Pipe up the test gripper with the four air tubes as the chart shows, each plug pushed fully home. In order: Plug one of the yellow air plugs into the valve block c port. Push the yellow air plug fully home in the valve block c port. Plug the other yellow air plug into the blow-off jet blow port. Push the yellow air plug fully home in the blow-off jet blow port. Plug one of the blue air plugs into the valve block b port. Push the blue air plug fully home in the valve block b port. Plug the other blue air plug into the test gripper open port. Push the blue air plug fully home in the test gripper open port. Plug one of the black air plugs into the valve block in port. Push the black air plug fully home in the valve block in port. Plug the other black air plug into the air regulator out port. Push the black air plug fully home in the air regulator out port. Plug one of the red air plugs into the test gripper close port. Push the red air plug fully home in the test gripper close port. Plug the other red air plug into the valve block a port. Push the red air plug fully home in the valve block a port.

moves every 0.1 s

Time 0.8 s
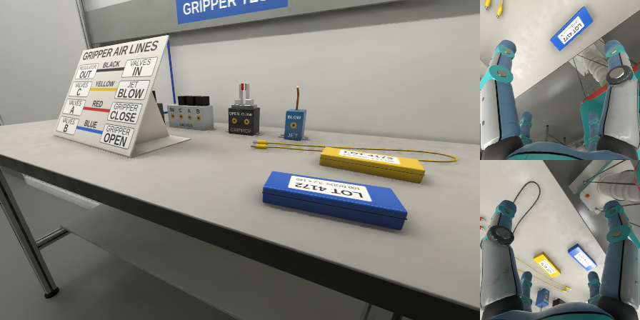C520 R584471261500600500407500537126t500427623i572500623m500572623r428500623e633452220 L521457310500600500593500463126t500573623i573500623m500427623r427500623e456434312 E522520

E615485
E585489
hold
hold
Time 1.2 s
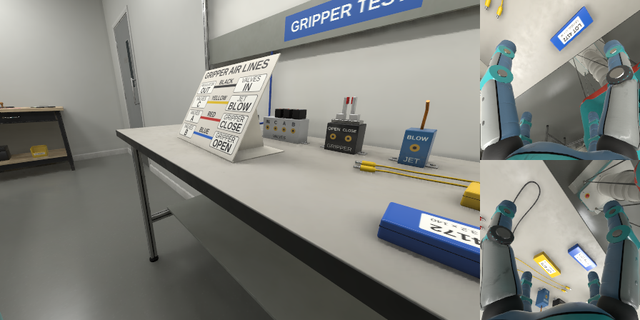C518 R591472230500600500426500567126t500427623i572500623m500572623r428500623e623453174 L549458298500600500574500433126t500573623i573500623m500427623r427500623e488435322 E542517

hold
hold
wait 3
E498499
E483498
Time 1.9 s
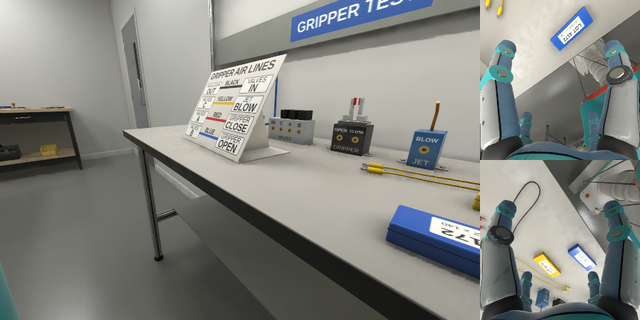C517 R591473229500600500427500568126t500427623i572500623m500572623r428500623e622453173 L550458297500600500573500432126t500573623i573500623m500427623r427500623e490435322 E543517

E458496
E428493
E398490
E373488
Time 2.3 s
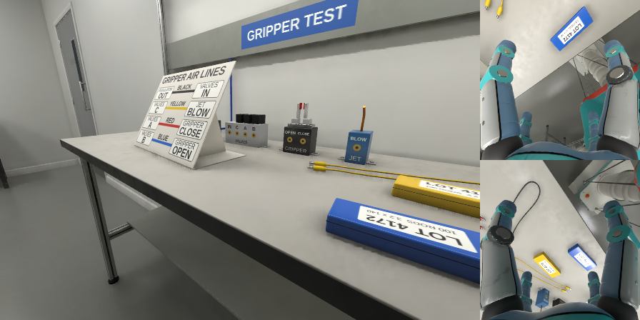C516 R587473251500600500412500547126t500427623i572500623m500572623r428500623e632453206 L530458307500600500588500453126t500573623i573500623m500427623r427500623e466436316 E528516

E353486
E342485
R500498499 E338485
E344486
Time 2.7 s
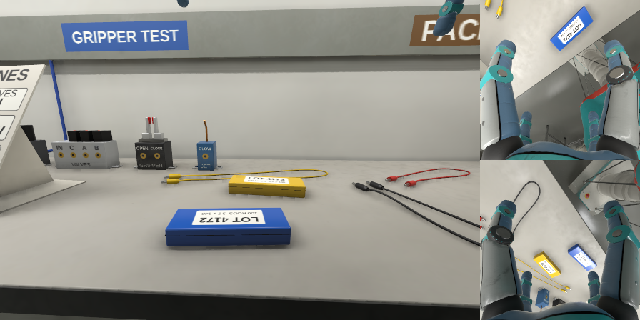C512 R554475300500600500401500483126t500427623i572500623m500572623r428500623e617455291 L475460309500600500599500517126t500573623i573500623m500427623r427500623e419438276 E490512

E357487
E379489
E406491
E438494
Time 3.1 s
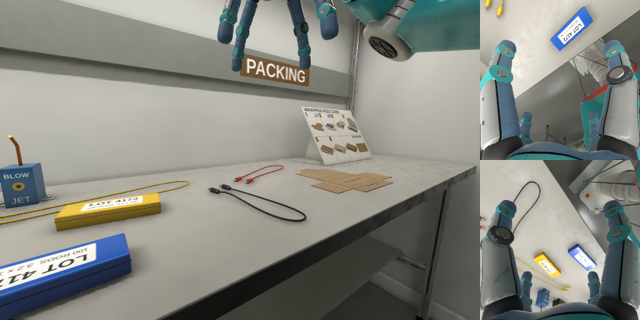C509 R507476317500600500426500433126t500427623i572500623m500572623r428500623e565456343 L435461282500600500574500567126t500573623i573500623m500427623r427500623e405439224 E458509

hold
hold
hold
hold
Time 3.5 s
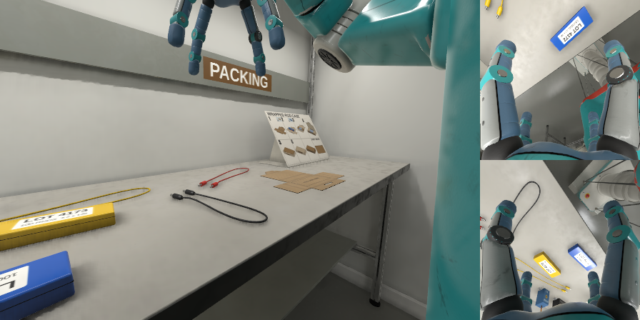C509 R497476317500600500434500425126t500427623i572500623m500572623r428500623e551456350 L429461274500600500566500575126t500573623i573500623m500427623r427500623e406439214 E451509

hold
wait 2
E507498
E526491
E556481
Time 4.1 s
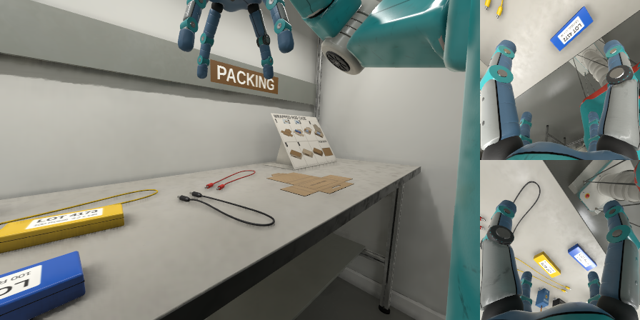C508 R502476317500600500430500429126t500427623i572500623m500572623r428500623e558457347 L432462279500600500570500571126t500573623i573500623m500427623r427500623e405439219 E455507

E588469
E617459
E638452
E650448
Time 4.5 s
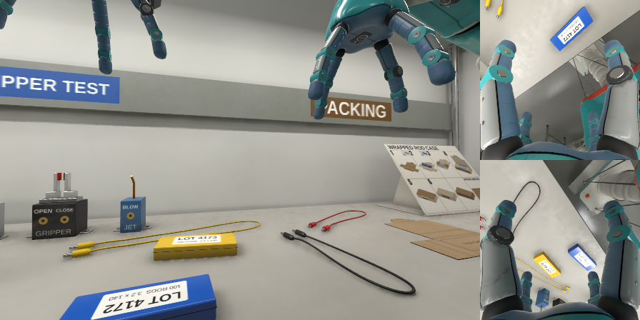C498 R545480307500600500404500471126t500427623i572500623m500572623r428500623e609461305 L465466306500600500596500529126t500573623i573500623m500427623r427500623e413443267 E483497

E651448
E641451
E621458
E592468
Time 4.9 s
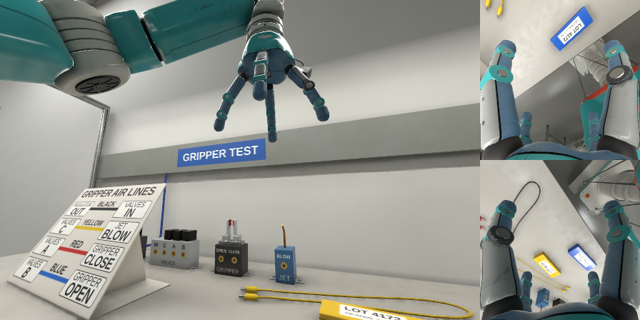C486 R581485270500600500405500530126t500427623i572500623m500572623r428500623e633465233 L515470314500600500595500470126t500573623i573500623m500427623r427500623e450448311 E518486

E557480
hold
hold
hold
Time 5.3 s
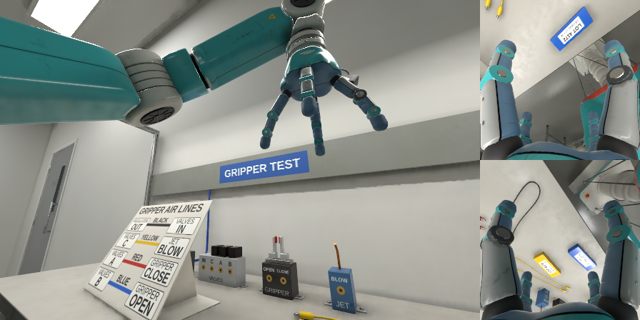C483 R586486259500600500410500543126t500427623i572500623m500572623r428500623e633466215 L527471312500600500590500457126t500573623i573500623m500427623r427500623e462449318 E526483

hold
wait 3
R499496499 L500496499
R499493499e500494499 L499493499e500495500
R499488499e500489499 L499488498e500490500
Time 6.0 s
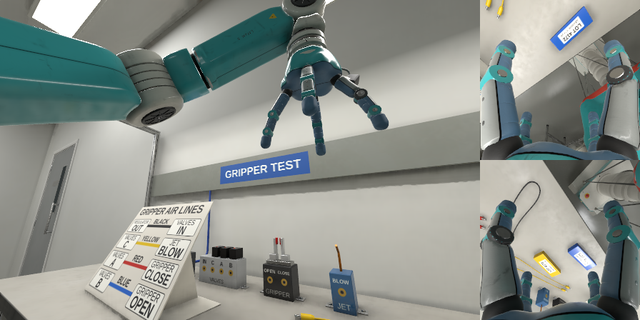C483 R586486259500600500410500543126t500427623i572500623m500572623r428500623e632467215 L527471312500600500590500457126t500573623i573500623m500427623r427500623e462449318 E526483

R500484499e500486498 L499484498e500486499
R500481499e499483499 L500481499e500483498
R500477499e499480499 L500477500e500480498
R499473499e498476500 L499473499e501477497
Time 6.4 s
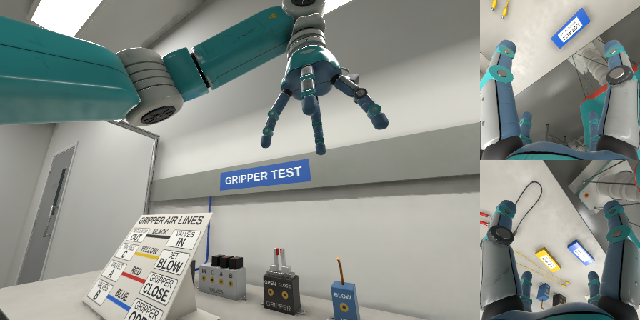C483 R586485259500600500410500543126t500427623i572500623m500572623r428500623e632467215 L527470312500600500590500457126t500573623i573500623m500427623r427500623e462450317 E526483

R499473499e498477500 L499473498e501477497
R499475499e499478500 L500475499e501478497
R500477499e499479499 L500477499e500479498
R500479499e500480499 L499480499e500481499
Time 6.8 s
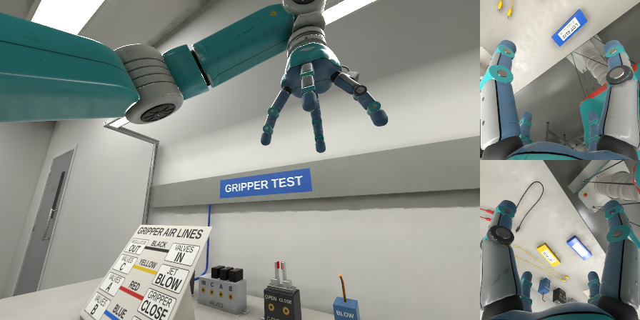C483 R586484259500600500410500543126t500427623i572500623m500572623r428500623e631466215 L527469312500600500590500457126t500573623i573500623m500427623r427500623e463449316 E526483

R500479499e500481499 L499479499e500481499
R499479499e500480499 L500478499e500480499
R499478499e500480499 L500478499e500480499
R500478499e500480499 L499479499e500480500
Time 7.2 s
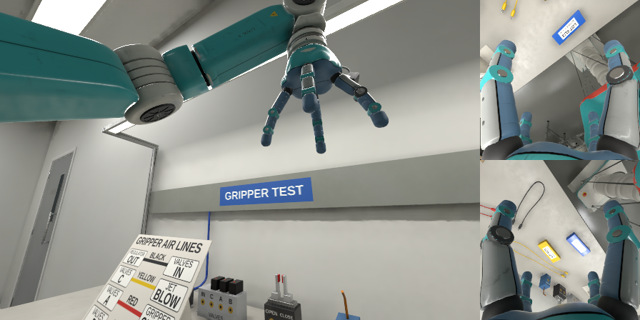C483 R586484259500600500410500543126t500427623i572500623m500572623r428500623e631467214 L527470312500600500590500457126t500573623i573500623m500427623r427500623e463450315 E526483

R500478499e500479499 L499478500e500479499
R499478499e500480499 L500477500e500479499
R499477499e499480500 L500477499e500479499
R500478499e500480500 L499478499e500480500
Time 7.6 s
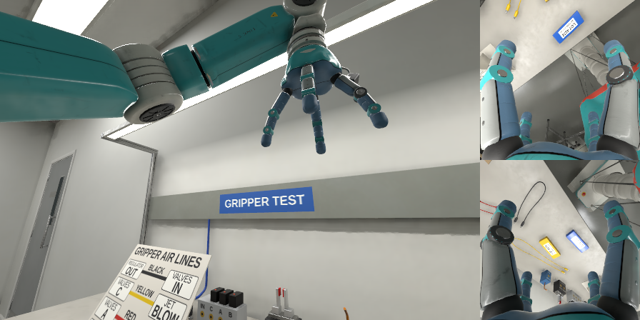C483 R586484259500600500410500543126t500427623i572500623m500572623r428500623e631467214 L527470312500600500590500457126t500573623i573500623m500427623r427500623e463450315 E526483

R500477500e500479500 L499477499e500479500
R499477500e500478500 L500477499e500479500
R499477499e500478499 L500477499e500478500
R500477499e500478499 L499477499e500479500
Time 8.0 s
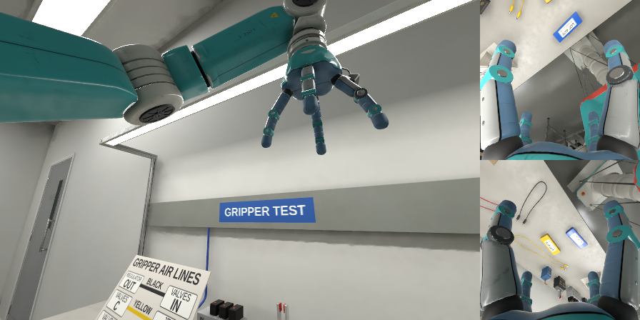C483 R586485259500600500410500543126t500427623i572500623m500572623r428500623e631467214 L527470312500600500590500457126t500573623i573500623m500427623r427500623e463450315 E526483

R500477499e500479499 L499477499e500480500
R499477499e500479500 L499477499e500479499
R499478499e500480500 L500478499e500480500
R500478499e500480500 L500478499e500480500
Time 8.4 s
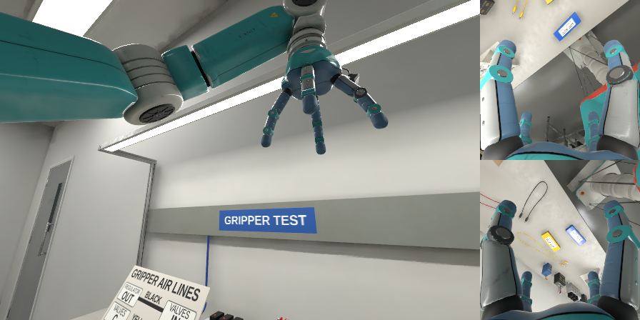C483 R586485259500600500410500543126t500427623i572500623m500572623r428500623e631467214 L527470312500600500590500457126t500573623i573500623m500427623r427500623e463450315 E526483

R500478499e500480500 L500478499e500480500
R499478499e500479500 L499478499e500479500
R499478499e500479500 L499478499e500479500
R499479499e500480499 L499479499e500481501
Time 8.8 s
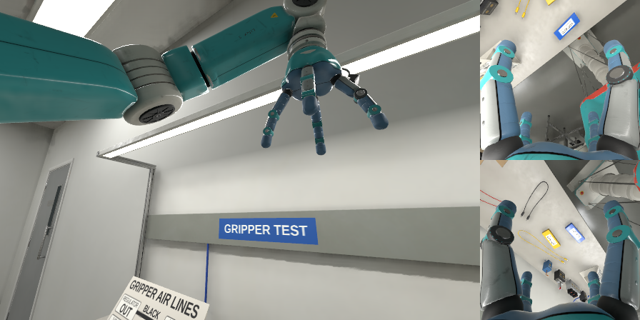C483 R586485259500600500410500543126t500427623i572500623m500572623r428500623e631467214 L527470312500600500590500457126t500573623i573500623m500427623r427500623e463450315 E526483

R500482499e501482499 L499482499e499482502
R500487499e501486499 L500487499e499486502
R500491499 L500491499
hold
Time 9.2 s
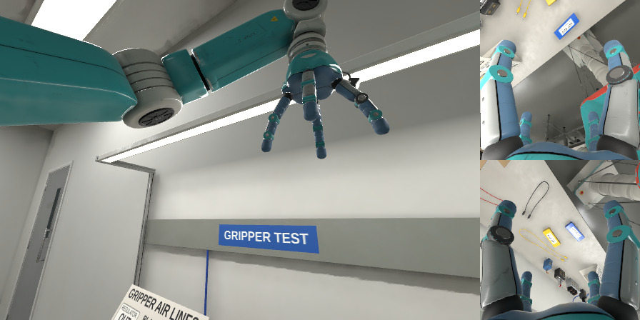C483 R587486259500600500410500543126t500427623i572500623m500572623r428500623e631467214 L527472312500600500590500457126t500573623i573500623m500427623r427500623e462450316 E526483

hold
hold
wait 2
R499498499 E501510
E504533
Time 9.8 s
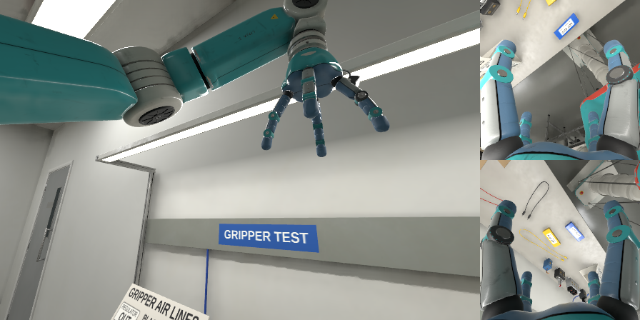C483 R587486259500600500410500543126t500427623i572500623m500572623r428500623e631466213 L527471312500600500590500457126t500573623i573500623m500427623r427500623e463450315 E526483

E507567
E511599
E513623
E514633
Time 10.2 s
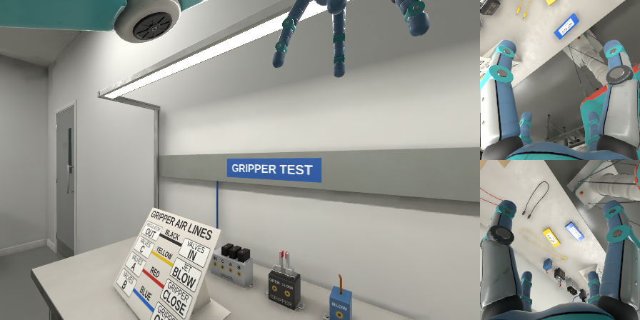C504 R588478252500600500412500547126t500427623i572500623m500572623r428500623e630459205 L531463308500600500588500453126t500573623i573500623m500427623r427500623e466442314 E528504

E514628
E512607
E508574
hold
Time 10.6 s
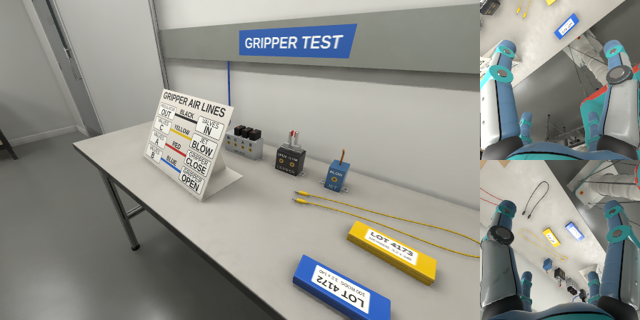C532 R589467248500600500415500552126t500427623i572500623m500572623r428500623e629447198 L535452307500600500585500448126t500573623i573500623m500427623r427500623e471431316 E531532

hold
hold
hold
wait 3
Lt500499500m500502500r502500500
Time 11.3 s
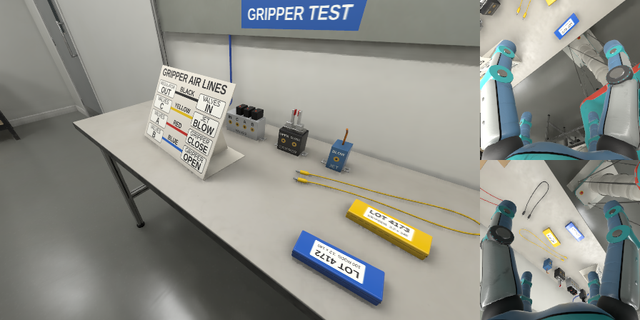C536 R589466248500600500415500552126t500427623i572500623m500572623r428500623e629446198 L535451307500600500585500448126t500573623i573500623m500427623r427500623e472430317 E531535

Lt500484505m500515504r515500504
Lt500481505
Lt500483504m500515503r515500503
Lt500489501m500515502r515500502
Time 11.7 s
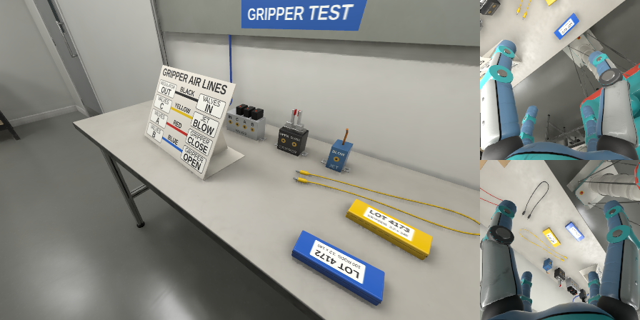C536 R589466248500600500415500552126t500427623i572500623m500572623r428500623e629446198 L535451307500600500585500448098t500554628i573500623m500443627r443500627e472430317 E531535

Lt500492500m500514501r515500501
Lt500493500m500513501r515500501
Lt500493499m500510500r515500500
Lt500493499m500507499r515500499
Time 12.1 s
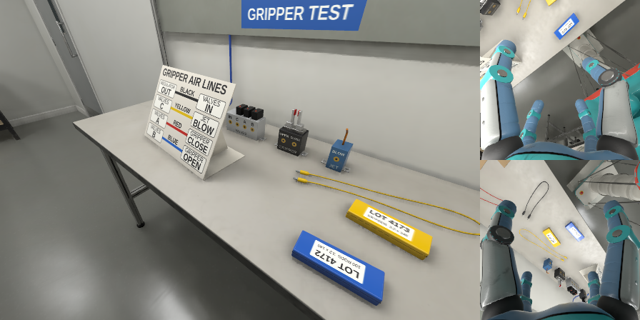C536 R589466248500600500415500552126t500427623i572500623m500572623r428500623e629446198 L535451307500600500585500448074t500545628i573500623m500457628r460500628e472430317 E531535

Lt500493498m500505499r515500498
Lt500492497m500504498r515500497
Lt500491497m500504498r514500496
Lt500493497m500504498r514500496
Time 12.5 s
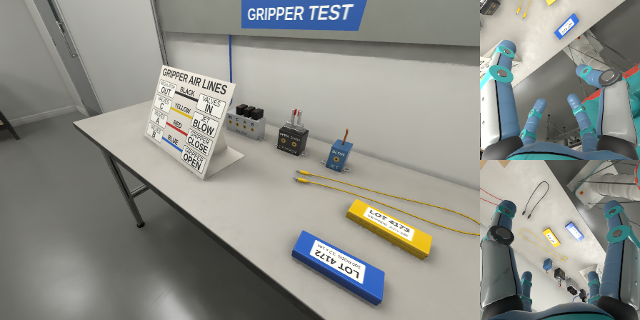C536 R589466248500600500415500552126t500427623i572500623m500572623r428500623e629446198 L535451307500600500585500448058t500535624i573500623m500463626r478500624e472430317 E531535

Lm500505498r513500495
L499497499t500498499m500505498r513500494
L498497498r513500494
L499497498r512500493
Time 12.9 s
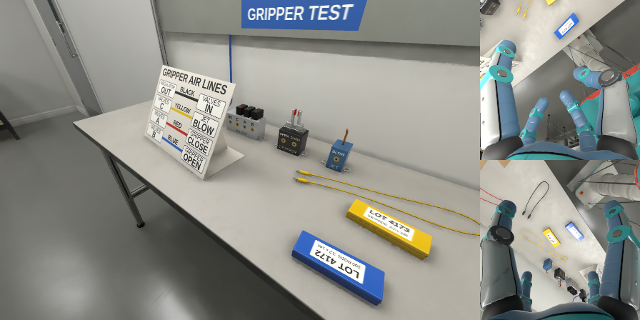C536 R589466248500600500415500552126t500427623i572500623m500572623r428500623e629446198 L535451307500600500585500448050t500532623i573500623m500468623r493500618e471430317 E531535

Lr512500492
Lr511500492
Lr510500491
L499498499r510500491
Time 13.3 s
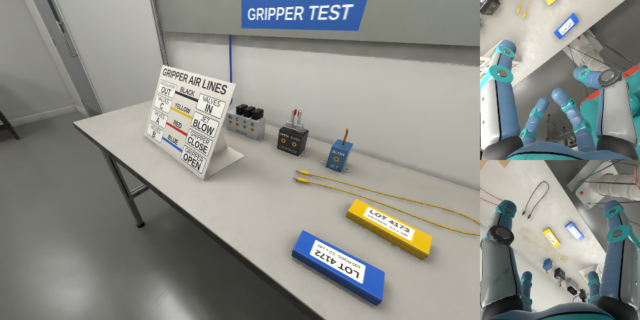C536 R589466248500600500415500552126t500427623i572500623m500572623r428500623e629446198 L535451307500600500585500448050t500532623i573500623m500468623r505500608e471429317 E531535

Lr509500490
Lr509500490
Lr508500490
Lr506500490
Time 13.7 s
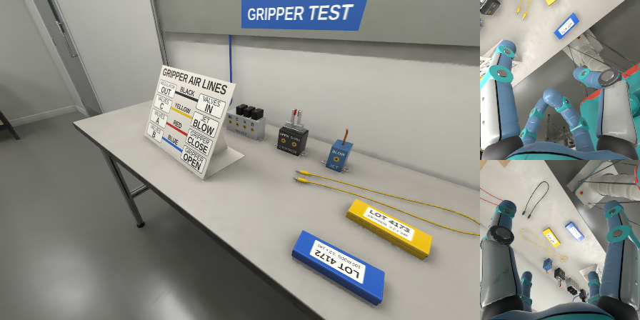C536 R589466248500600500415500552126t500427623i572500623m500572623r428500623e629446198 L535450307500600500585500448050t500532623i573500623m500468623r515500597e471429317 E531535

Rt500500498i511500494m500499499r501500499 Lr504500492
Rt500511504i514500493m500486504r514500504 Lr502500494
Rt500523506i514500492m500485504r515500504 Lr501500494
Rt500523506i513500492m500485504r515500504 Lr500500495
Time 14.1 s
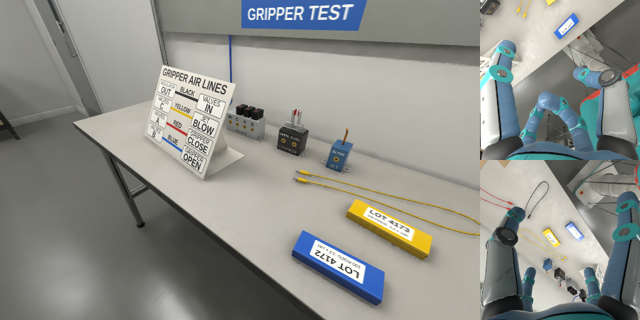C536 R589466248500600500415500552105t500442628i586500616m500561626r439500626e629446198 L535450307500600500585500448050t500532623i573500623m500468623r518500589e471429317 E531535

Rt500523503i511500492m500485502r515500502 Lr500500495
Rt500516501i509500493m500485502r515500502 Lr500500495
Rt500512500m500485501r515500501 Lr500500495
Rt500508499i505500496m500485500r515500500 Lr500500495
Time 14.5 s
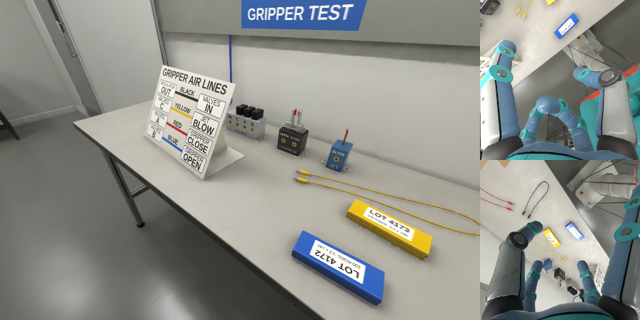C536 R589466248500600500415500552068t500462629i595500610m500544628r456500628e629446198 L535450307500600500585500448050t500532623i573500623m500468623r518500583e471429317 E531535

Rt500506498m500485499r515500499 Lr499500496
Rt500506498i504500495m500488498r515500498
Rt500506497i501500498m500491498r515500497
Rt500508497m500493498r514500497
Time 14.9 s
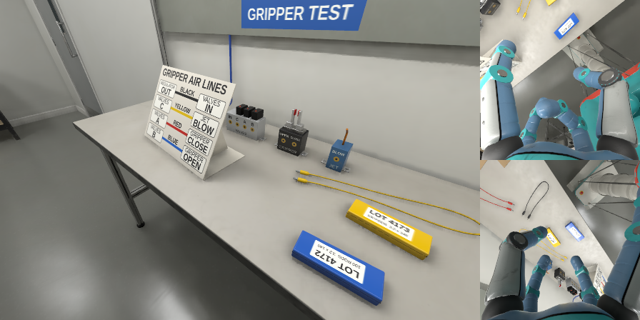C536 R589466248500600500415500552046t500470626i596500608m500530626r473500626e629446198 L535450307500600500585500448050t500532623i573500623m500468623r517500579e471429317 E531535

Rt500508496m500494498r514500496
Rm500495497r514500495
Rm500496498r513500495
R499497498r513500494
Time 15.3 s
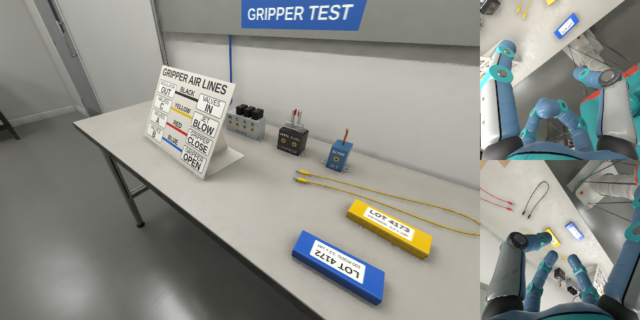C536 R589466248500600500415500552033t500477623i595500609m500524624r489500621e629446198 L535450307500600500585500448050t500532623i573500623m500468623r517500579e471429317 E531535

Rr512500493
R499497499r512500492
Rr511500491
R499498499r511500491
